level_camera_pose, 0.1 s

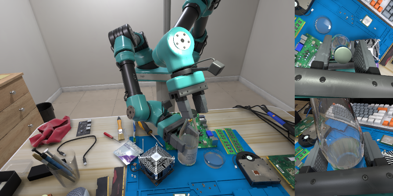R 114 366 362, 59 9 -80, -81 0 -59, 61. L 118 247 354, 24 85 -47, -89 0 -45, 41. Camera 1205, -2 49 87, 100 5 0
R528592341559509420419500441061 L530562339524585453411500455041

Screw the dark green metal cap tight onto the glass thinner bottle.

R528592341559509420419501441051 L530562339538585464431500428041
